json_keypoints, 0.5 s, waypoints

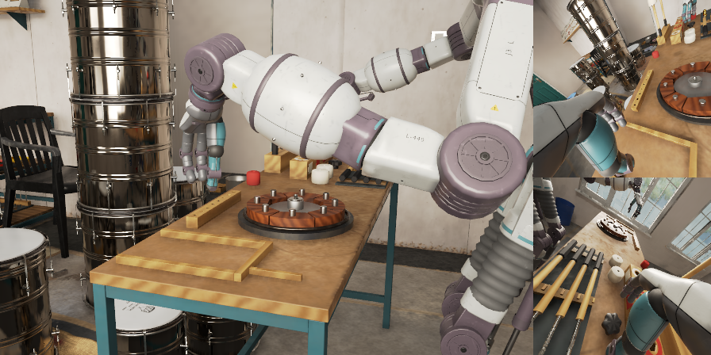R 529 -582 77, 0 0 -100, 28 96 0, 92, tips 21 3 153, 33 116 155, 9 115 154. L 571 386 165, 0 0 -100, -76 64 0, 57, tips 21 -19 153, 34 -96 155, 9 -97 155. Camera 103 1283 390, 34 -91 -22, -94 -35 1
{"right": {"points": [529.0, -582.7, 197.0, 513.5, -636.3, 76.8, 545.0, -528.4, 77.2], "thumb": [21.2, 2.5, 153.1], "index": [33.4, 115.7, 154.5], "middle": [8.9, 114.9, 154.2]}, "left": {"points": [570.8, 385.6, 284.9, 541.8, 410.5, 164.9, 600.3, 361.2, 164.9], "thumb": [21.4, -19.4, 153.1], "index": [33.7, -96.2, 154.7], "middle": [9.0, -96.6, 154.6]}}

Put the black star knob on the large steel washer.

{"right": {"points": [529.0, -584.0, 174.7, 517.2, -625.4, 54.6, 541.4, -542.3, 54.7], "thumb": [21.3, 14.8, 153.1], "index": [33.4, 101.2, 154.6], "middle": [8.9, 99.4, 154.2]}, "left": {"points": [570.8, 385.5, 285.0, 541.9, 410.3, 164.9, 600.3, 361.0, 165.0], "thumb": [21.3, -18.7, 153.1], "index": [33.7, -96.1, 154.7], "middle": [8.9, -96.7, 154.6]}}
